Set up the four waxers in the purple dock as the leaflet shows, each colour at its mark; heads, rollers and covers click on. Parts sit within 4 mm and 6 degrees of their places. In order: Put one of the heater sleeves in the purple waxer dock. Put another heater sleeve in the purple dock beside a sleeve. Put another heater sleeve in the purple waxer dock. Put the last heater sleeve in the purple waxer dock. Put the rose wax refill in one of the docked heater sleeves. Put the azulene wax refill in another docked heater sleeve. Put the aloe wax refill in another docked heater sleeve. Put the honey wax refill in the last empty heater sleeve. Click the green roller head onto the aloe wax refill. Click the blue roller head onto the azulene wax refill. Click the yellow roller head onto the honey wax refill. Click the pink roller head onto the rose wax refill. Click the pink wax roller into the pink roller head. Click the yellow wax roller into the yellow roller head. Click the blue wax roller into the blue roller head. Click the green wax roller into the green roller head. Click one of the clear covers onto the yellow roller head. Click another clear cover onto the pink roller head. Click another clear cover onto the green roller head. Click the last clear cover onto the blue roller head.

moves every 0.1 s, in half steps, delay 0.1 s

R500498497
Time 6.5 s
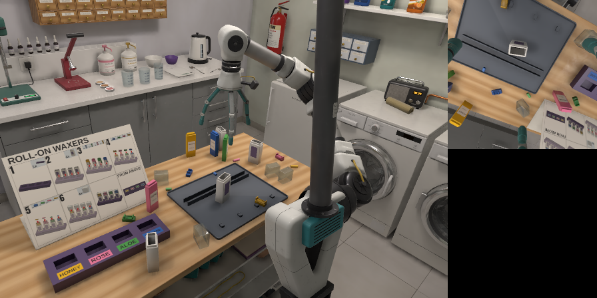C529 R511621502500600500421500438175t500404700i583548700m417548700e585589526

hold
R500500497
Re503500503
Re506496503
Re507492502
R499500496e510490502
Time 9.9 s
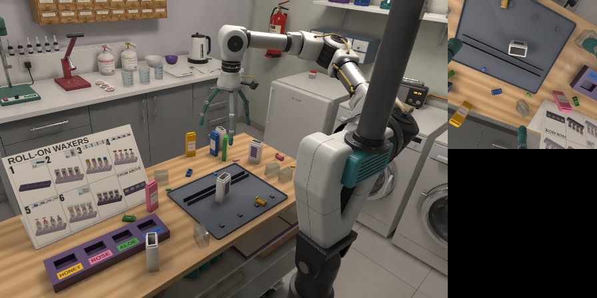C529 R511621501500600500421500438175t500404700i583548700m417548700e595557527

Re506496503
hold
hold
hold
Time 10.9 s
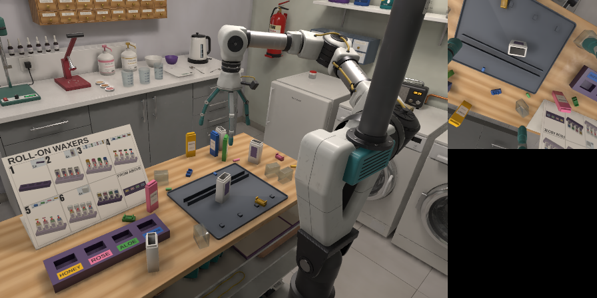C529 R511621501500600500422500438175t500404700i583548700m417548700e595556527

R513498518500506500500 B496500513
R516498521501508499500 B495499516
R518498524502508499500 B494499517
R523496527500510500500 B494500519
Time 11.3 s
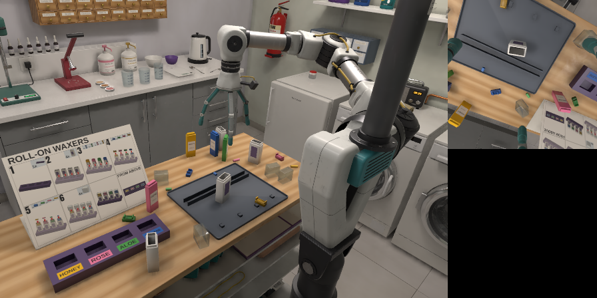C529 R511621501501600500422500438175t500404700i583548700m417548700e594556528

R526498531500510500500 B493500520
R525498531500510500500 B493500522
R526498533501510502500 B493499523
R526498535501510502500 B493499523
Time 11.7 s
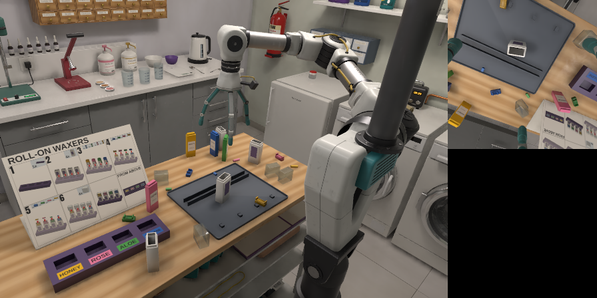C529 R511621501500600500422500438175t500404700i583548700m417548700e594557528

R526498536502510499500 B492499523
R528498537502512499500 B492500523
R527498533502512499500 B492500523
R526498533500510500500 B493500522
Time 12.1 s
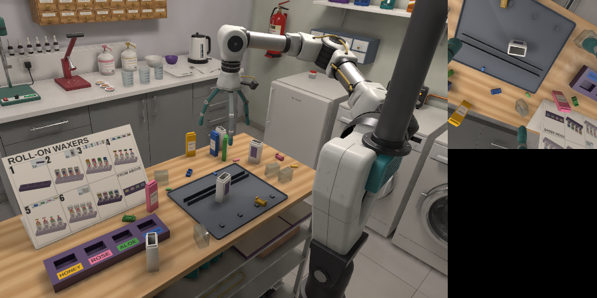C529 R511621501500600500422500438175t500404700i583548700m417548700e594558528

R524498530500510500500 B493499521
R523498530500510500500 B494499520
R523498528500510500500 B494499518
R521496525500508500500 B495500516
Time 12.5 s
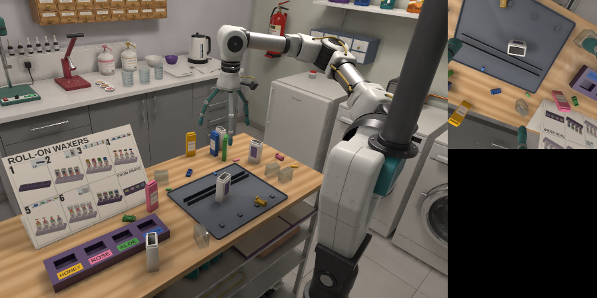C529 R511621501500600500421500438175t500404700i583548700m417548700e594560528

R518496520500506500500 B495500514
R513496516502506499500 B496500512
R511498512 B497500510
R509498509 B498500507
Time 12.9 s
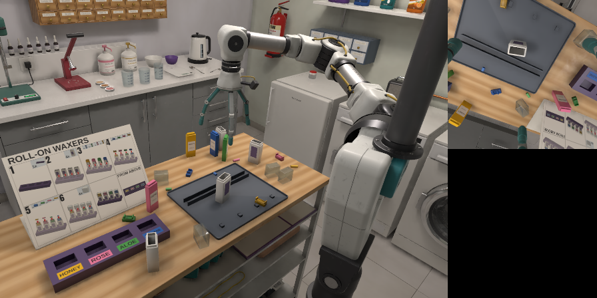C529 R511621501500600500421500438175t500404700i583548700m417548700e594560529

R506498504500502500500 B499500504
R504498500
R504498498 B500500501
R504498500 B500500502
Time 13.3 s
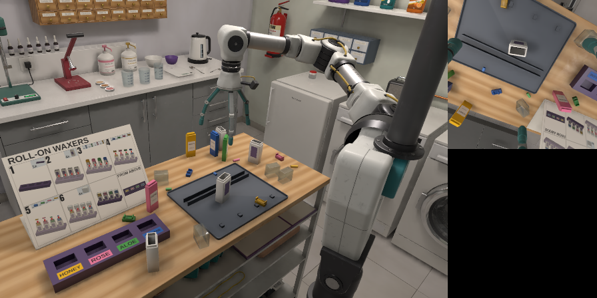C529 R511621501500600500421500438175t500404700i583548700m417548700e594561529

R506498499500502500500 B500500503
R507496501 B500500504
R510496502500504500500 B500500506
R512496506 B500500507
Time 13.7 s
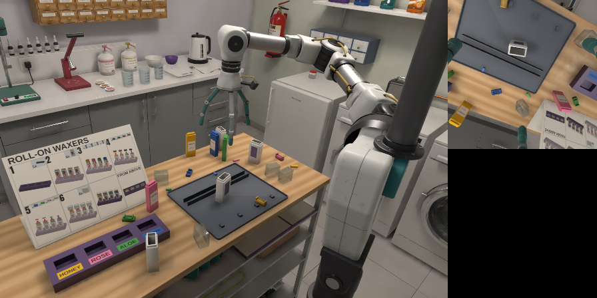C529 R511621501500600500421500438175t500404700i583548700m417548700e594561529

R515498508500504500500 B500500508
R518498509500504500500 B500500509
R519498509502506499500e527498505 B500500511
R522498510502506499500 B500500512
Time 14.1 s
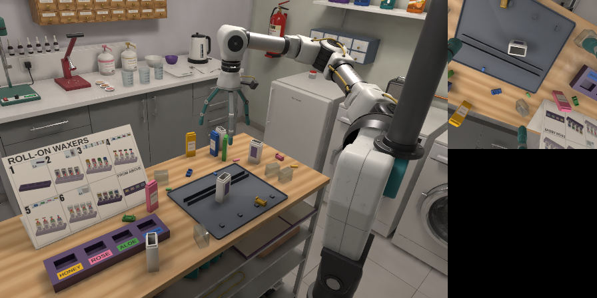C529 R511621501500600500421500438175t500404700i583548700m417548700e593561530

R523498512500506500500 B500500513
R526498515500506500500 B500500514
R528496515500506500500 B500500515
R530496516500508500500 B500500516
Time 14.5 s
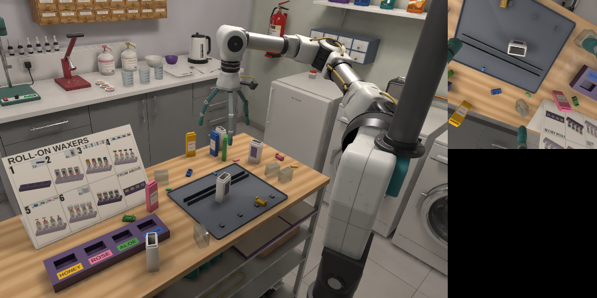C529 R511621501500600500421500438175t500404700i583548700m417548700e592561531

R532496516500508500500 B500500517
R533498520500508500500 B500500517
R535498519500508500500 B500500518
R537498521500510500500 B500500520
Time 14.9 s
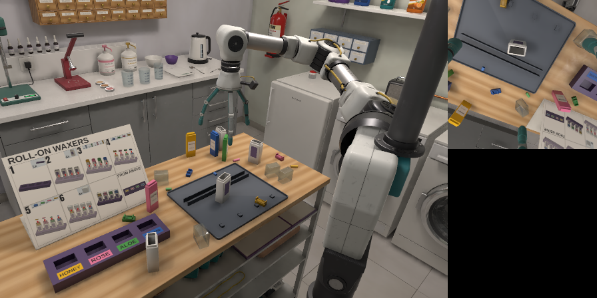C529 R511621501500600500422500438175t500404700i583548700m417548700e592563532

R538496521502510499500 B500500521
R538498522502510499500 B500500521
R540498522500510500500 B500500521
R542498524500512500500 B500500522
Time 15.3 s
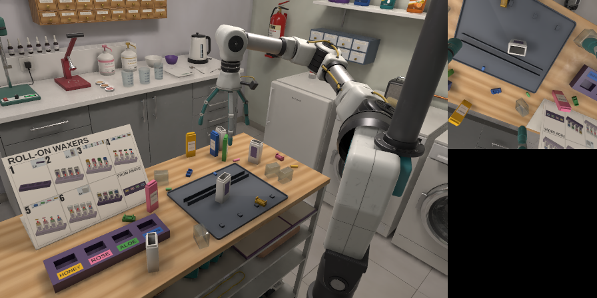C529 R511621501500600500422500438175t500404700i583548700m417548700e590564534

R544496526500512500500 B500500523
R545498526500510498500 B500500524
R545498527500510498500 B500500524
R544498526500512500500 B500500524
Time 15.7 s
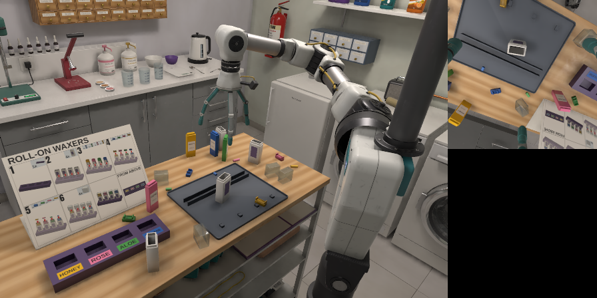C529 R511621501500600500422500438175t500404700i583548700m417548700e589567536

R545498526502512500500 B500499524
R547498527502512500500 B500499525
R546496528500512500500 B500500525
R546496528500512500500 B500501525
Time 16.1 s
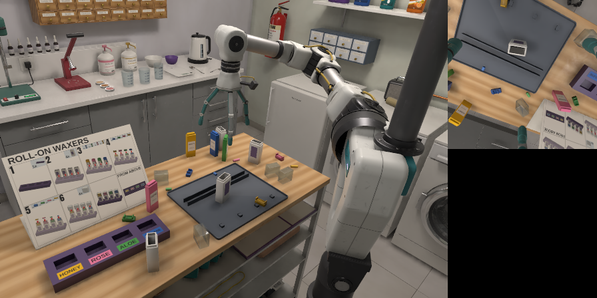C529 R511621501500600500422500438175t500404700i583548700m417548700e588570537

R547496527500512500500 B500500525
R548498526502512498500 B500500525
R548498527500512498500 B500500525
R547498528500512500500 B500500524
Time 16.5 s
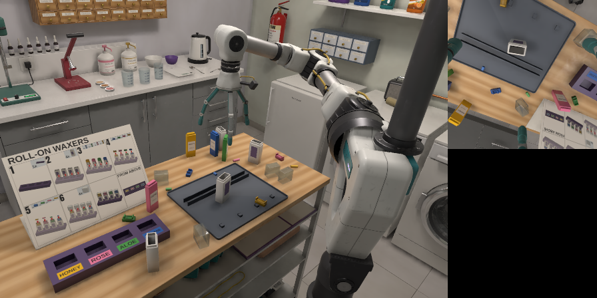C529 R511621501500600500422500438175t500404700i583548700m417548700e586573538

R547498527500512500500 B500500524
R546498527500512500500 B500500524
R546496526500512500500 B500500524
R545496527500512500500 B500500524
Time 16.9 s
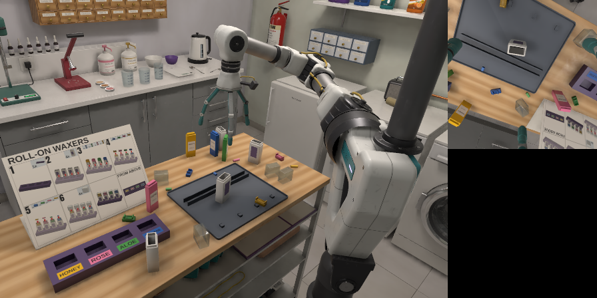C529 R511621501500600500421500438175t500404700i583548700m417548700e585576539

R545498526502510500500 B500500523
R543498525502510498500 B500500523
R542498523500510498500 B500500522
R540496522500510500500e546528500 B500500521
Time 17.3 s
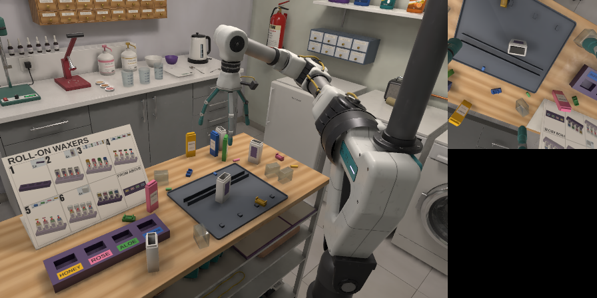C529 R511621501500600500422500438175t500404700i583548700m417548700e583580539

R540496523500510500500e544528499 B500500520
R540498521500510500500e545526498 B500500520
R537498521500510500500e543522496 B500500519
R535498520500508498500e543520499 B500500518
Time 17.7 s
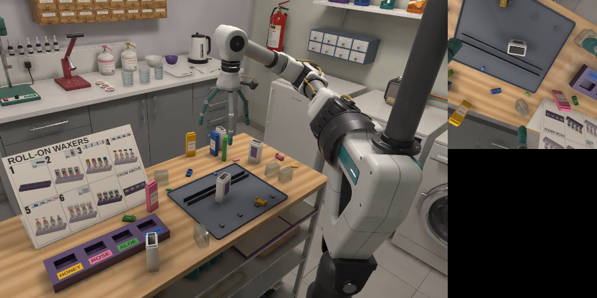C529 R511621501500600500421500438175t500404700i583548700m417548700e582584539

R533498518500508500500e541514497 B500500518
R534498516500508500500e545508498 B500500517
R531498517502508500500e547504499 B500500515
R529498516500508498500e541504499 B500500514
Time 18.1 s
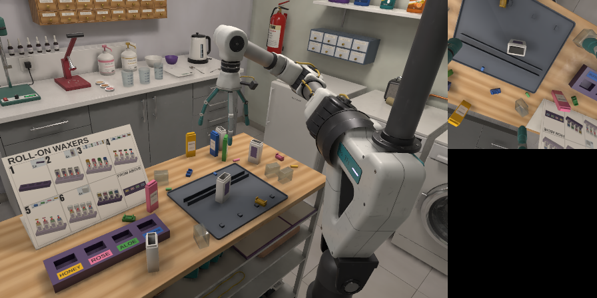C529 R511621501500600500421500438175t500404700i583548700m417548700e581587538

R526496514500506500500e537504498 B500500513
R524496512500506500500e538502497 B500500512
R524496512e536500496 B500500511
R522496510500504500500 B500499510
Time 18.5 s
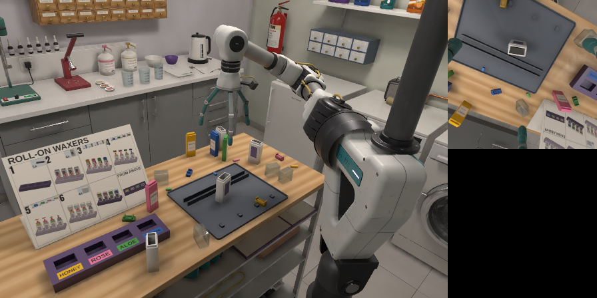C529 R511621501500600500421500438175t500404700i583548700m417548700e581587538

R519498507500504500500 B500500509
R514498508500504500500 B500500508
R513498506500504500500 B500500506
R512498503 B500500505
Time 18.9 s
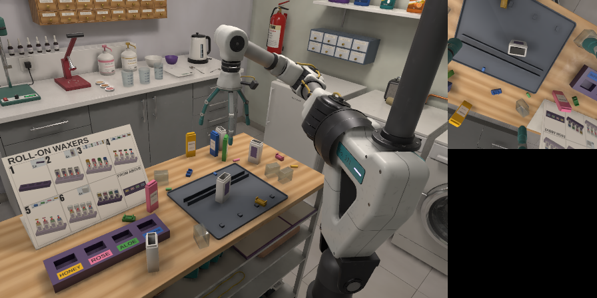C529 R511621501500600500421500438175t500404700i583548700m417548700e581587537

R510498503 B500500504
hold
R504498499500502500500
R502498499
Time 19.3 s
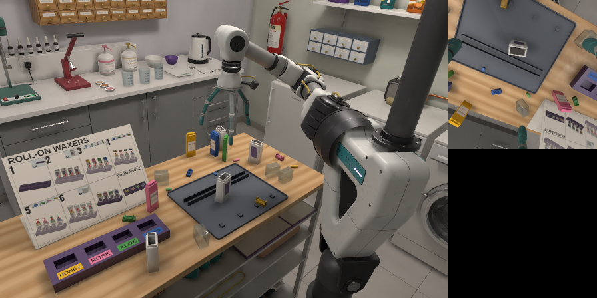C529 R511621502500600500421500438175t500404700i583548700m417548700e581588537

hold
hold
E496500
E480500
E451500
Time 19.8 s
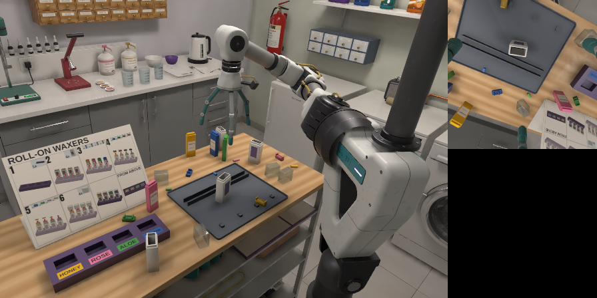C529 R511621502500600500421500439175t500404700i583548700m417548700e582588537

E417500
E387500
R502498498 E365500
E355500
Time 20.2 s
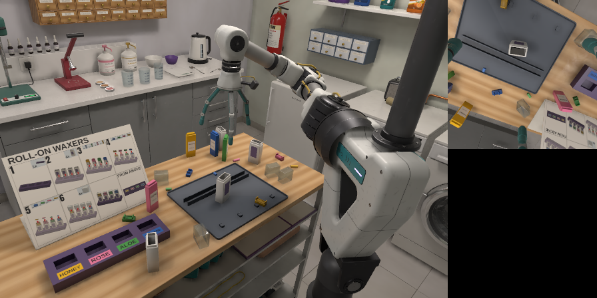C529 R511621502500600500421500439175t500404700i583548700m417548700e582588537

E358501
E374501
E401500
E436500
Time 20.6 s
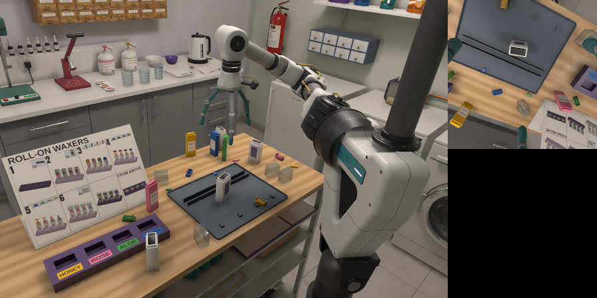C529 R511621502500600500421500439175t500404700i583548700m417548700e582588537

hold
hold
hold
hold
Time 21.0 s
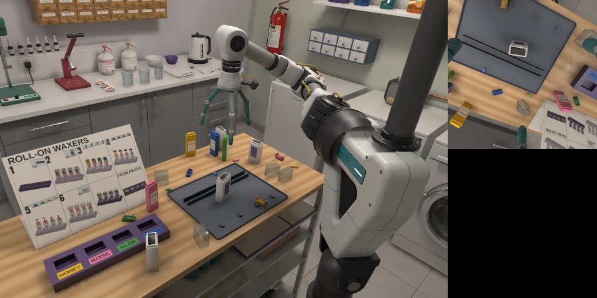C529 R511621502500600500421500439175t500404700i583548700m417548700e582588537

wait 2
R503502497500492500500t500501500i499500500m501500500
R503508497500484500500t500507500i494497500m506497500e517496499
R503518497500474500500t500512500i490494500m510494500e525490499
R504522498500466500500t500511500i490494500m510494500e531486498
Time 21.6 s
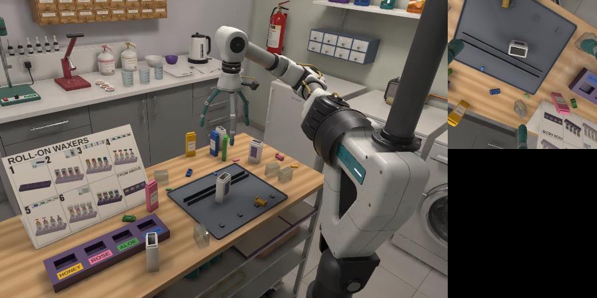C529 R511623502500600499425500434170t500409700i579546700m421546700e582588537

R504526498500460500500t500511500i491494500m509494500e532484497
R504526498501458501500t500511500i491494500m509495500e532482497
R503528500501458501500t500511500i491495500m509495500
R503528500500458500500t500511500i490495500m510495500
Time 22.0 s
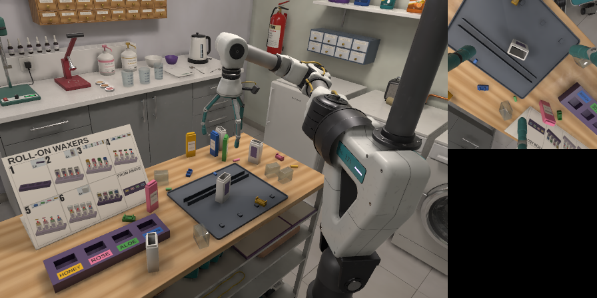C529 R512628502500600500443500418139t500425700i566538700m434538700e587584537

R503526500500460500500t500511500i490495500m510495500
R504526498500460500500t500511500i490495500m509494500
R504526498500458500500t500511500i490494500m509494500
R504526498500458500500t500511500i490494500m510494500
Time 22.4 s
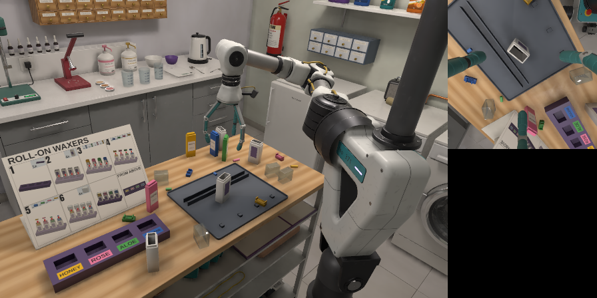C529 R512633503501600500466500406111t500439700i553531700m446531700e589584537

R503528500500458500500t500511500i490494500m510494500
R503528500500460500500t500500499i499499500m502499500
R503528500500460503500t500512498i485491498m515492498
R504526498500458503500t500503500i498499500m502499500
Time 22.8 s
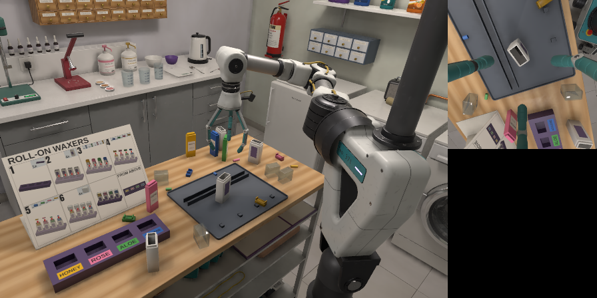C529 R512638503501600500492500400091t500448699i545526700m455526700e591583536

R504526498500458500500i498499500m502499500
R504526498500458500500t500498501m497502501
R503528500500460500500
R503528500500460500500e517484496
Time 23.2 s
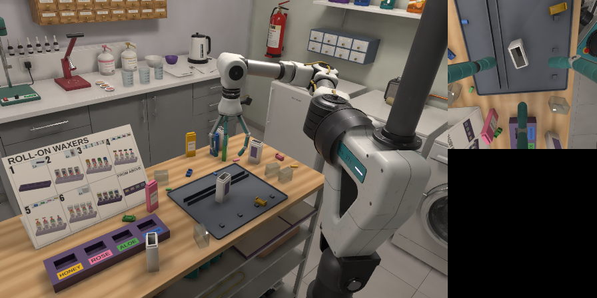C529 R512644503500600500519500402081t500453700i540523700m459524700e593583536

R503526500501458501500e515486498
R504526498501458501500
R504526498500458500500
R504526498500460500500
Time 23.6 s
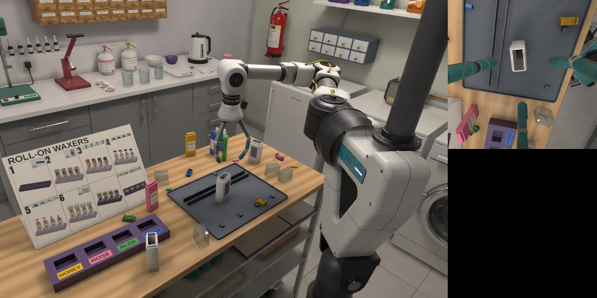C529 R513649504500600500543500410081t500453700i540523700m460524700e595581535

R503528500500460500500
R501528499500458500500
R501526499500458500500e508504500
R501526499500458500500e506506500
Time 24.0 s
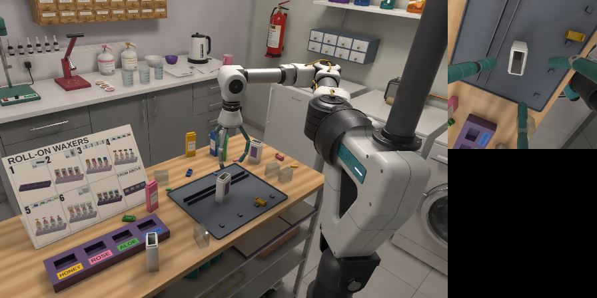C529 R513654504500600500565500424081t500453700i540523700m460524700e596581535

R504526498500462500500
R503522500501464501500
R503518500501472501500
R501512499500480500500
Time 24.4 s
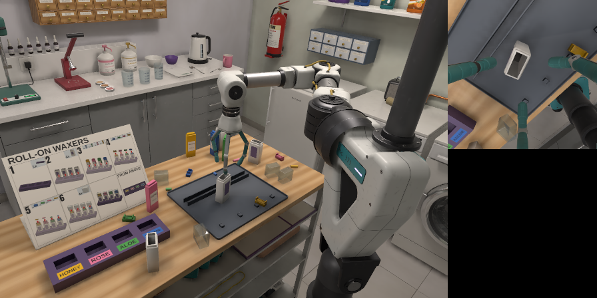C529 R513659504500600501581500442081t500453700i540523700m460524700e596581535

R501506499499490501500
hold
hold
hold
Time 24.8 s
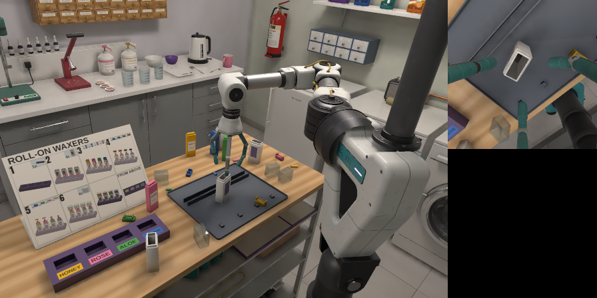C529 R513661505500600500585500448081t500453700i540523700m460524700e597581535

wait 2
R501496496
hold
R503494494
R501496496
hold
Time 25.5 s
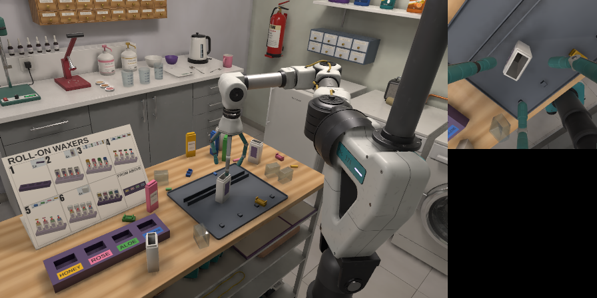C529 R513661504499600500585501447081t500453700i540523700m460524700e597581535

hold
R499510499t500505500i496497500m504497500
R499522499501498499500
R499540499t500505500i496498500m504497500
R496552499t500505499i494497499m507496499e489504503
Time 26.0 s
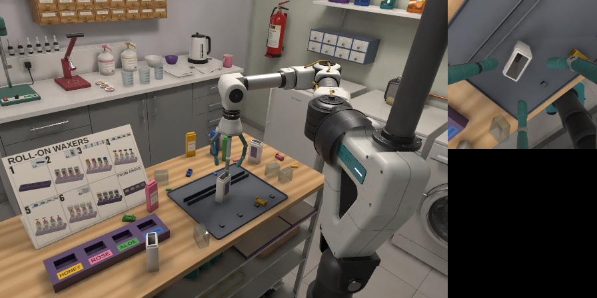C529 R513662504500600500585500448073t500457700i538521700m462522700e596581535

R499558499t500515497i481489496m519489496e490508502
R499554499t500499500i499500500m500501500
R500542497t500495501i505503501m494504501
R500528497
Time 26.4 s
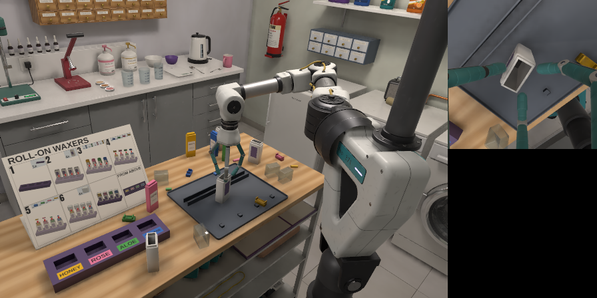C529 R513672504500600500585500448047t500468698i525514697m475514698e593581536

hold
R503504497
hold
hold
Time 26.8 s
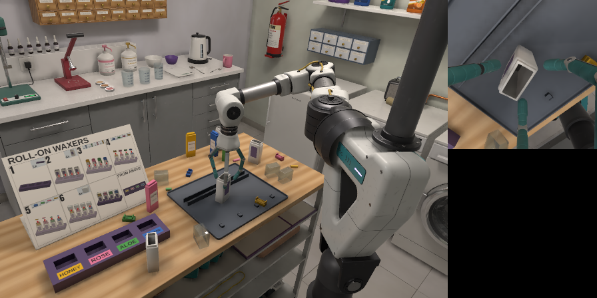C529 R512676504500600501585500448068t500460699i534520699m465520699e592581536

R500498497
Rt500503500i498499500m502498500
Rt500505500i496498500m504497500
hold
Rt500505500i496498500m504498500
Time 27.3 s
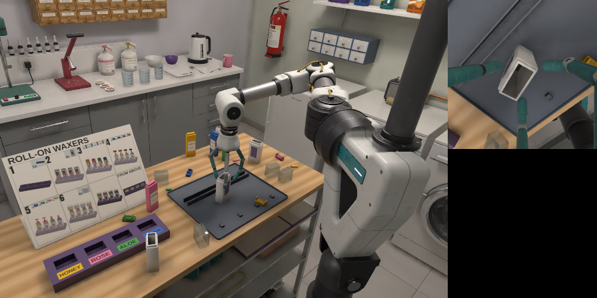C529 R512676504500600501585500448061t500463699i532519699m468518699e592581536

Rt500505500i496498500m504498500
Rt500505500i496497500m504498500
Rt500505500i496497500m504498500
Rt500505500i496497500m504498500
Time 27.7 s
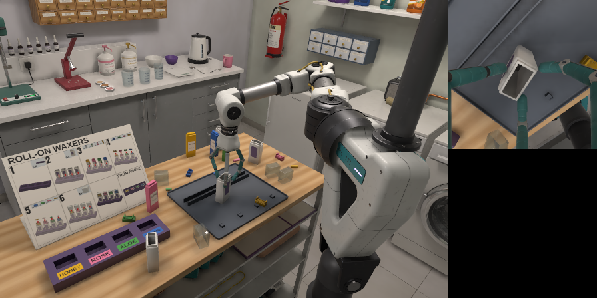C529 R512676504500600501585500448050t500469699i528516699m472516700e592581536

Rt500500501i496498500m504497500
Rt500499500i496497500m504497500
Ri496497500m499500500
Ri496497500
Ri496497500m498501500
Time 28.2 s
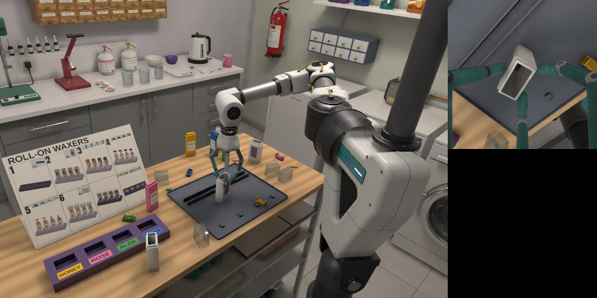C529 R512676504500600501585500448045t500469700i524514700m476514700e592581536

Rt500507498i493496498m508495498
Rt500518495i481489493m522487493
Rt500527492i470482487m533481488
Rt500529491i471478486m527482489
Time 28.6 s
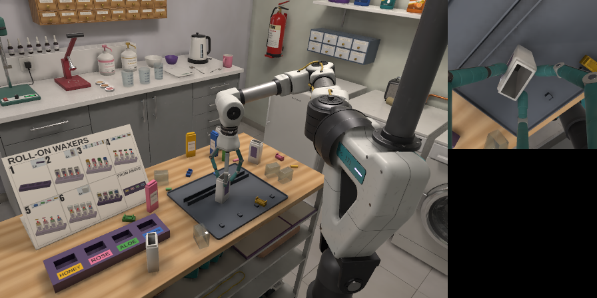C529 R512677504500600501585500448037t500471699i518514699m481513698e592581536

Rt500531490i476479488m523481489
R501494499t500530491m518481490
R501476496i484480491
R498456493
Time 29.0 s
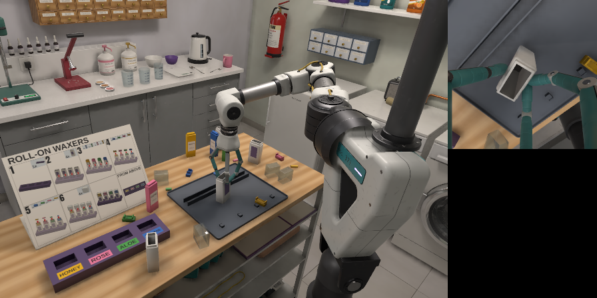C529 R512676504500600501585500448024t500471699i504512695m494512695e592581536

R486430485
R470418476e475506504
R448422459500502500500i485479491m516480490
R430440443
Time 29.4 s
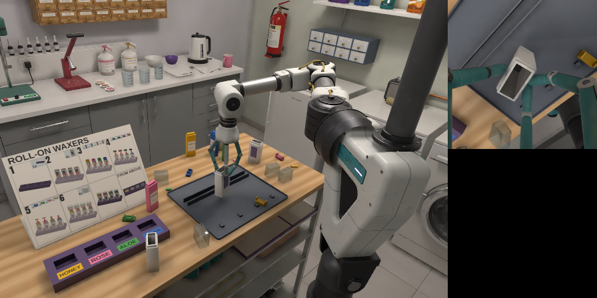C529 R510666502500600500586500448024t500471699i505512695m494512695e591581536

R417464431500506500500
R412482421500508500500
R412494421501508501500i486478490m516479490
R411496420501508501500
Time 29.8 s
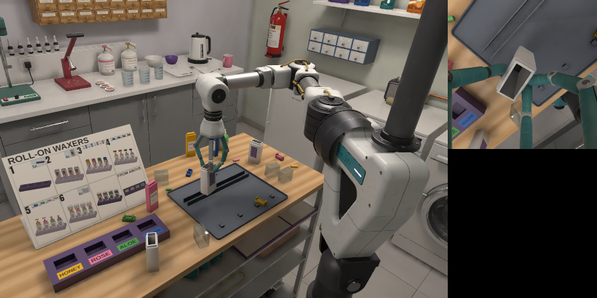C529 R496659491500600500584500445024t500471699i504512695m494512695e571582538

R410498421501508501500
R409498418501510501500
R412498418500510503500i487477491m515478491e382500464
R412498418502510504500e389496456
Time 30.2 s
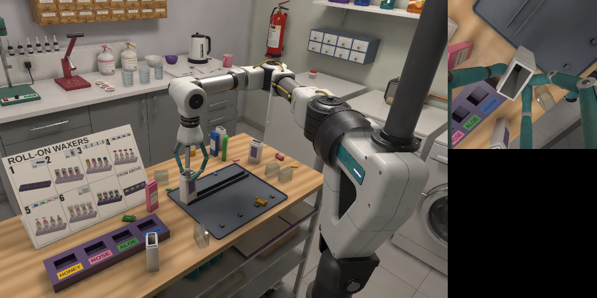C529 R479659478500600501581501441024t500471699i505511695m494511695e547583534

R414498420502508504500
R414500420500508503500
R411498420500508503500m513478490
R411496420500510503500
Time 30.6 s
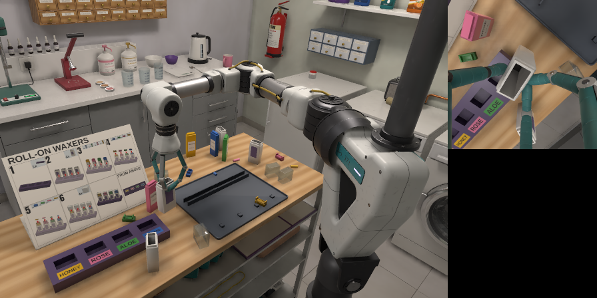C529 R463659463499600502577502437023t500471699i505511695m495511696e525583524

R412496418502510504500
R412496418502510504500e415498426
R412496418502508504500t500531490i488477491e419496419
R411496420500508503500e423498415
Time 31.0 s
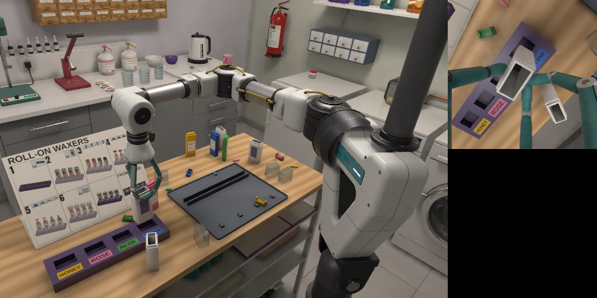C529 R446659449499600503573503432023t500470699i505511695m494511696e508583511

R412494421500508503500
R414498422501510501500i489477491m512478491
R412496421502510504500
R414496420502508504500
